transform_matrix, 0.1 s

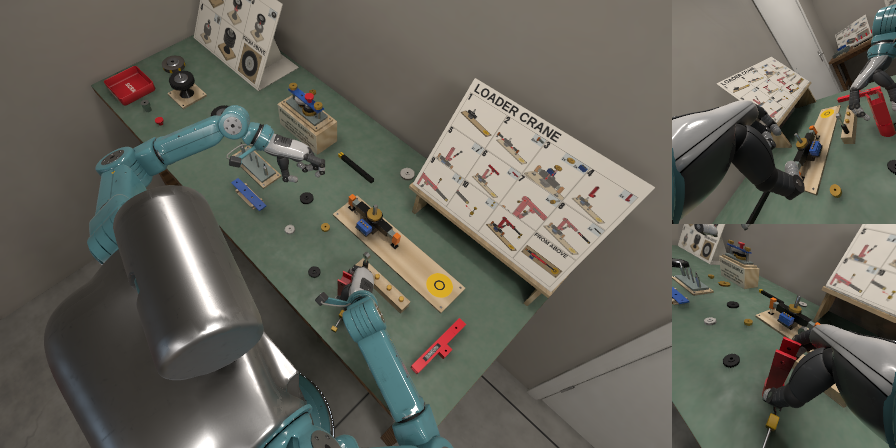R 372 11 77, -13 42 -90, 96 29 0, 49, tips 15 15 125, 24 79 125, 6 79 125. L 464 247 205, 11 -41 -91, -64 67 -38, 31, tips 16 -15 107, 16 -78 108, 6 -44 74. Base. Camera 78 -275 1043, 35 39 -85, 74 -68 0
right matrix: -0.265 0.956 -0.127 0.372 0.858 0.294 0.420 0.011 0.439 0.002 -0.898 0.077; gripper: 0.049; thumb: 0.015 0.015 0.125; index: 0.024 0.079 0.125; middle: 0.006 0.079 0.125
left matrix: -0.759 -0.641 0.112 0.464 -0.623 0.667 -0.407 0.247 0.186 -0.379 -0.906 0.205; gripper: 0.031; thumb: 0.016 -0.015 0.107; index: 0.016 -0.078 0.108; middle: 0.006 -0.044 0.074
base: 0.000 0.000 0.000

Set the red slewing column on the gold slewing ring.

right matrix: -0.265 0.956 -0.127 0.372 0.858 0.294 0.422 0.011 0.441 0.002 -0.898 0.077; gripper: 0.048; thumb: 0.015 0.017 0.125; index: 0.024 0.078 0.125; middle: 0.006 0.078 0.125
left matrix: -0.758 -0.643 0.112 0.464 -0.625 0.667 -0.406 0.246 0.186 -0.377 -0.907 0.204; index: 0.016 -0.079 0.108
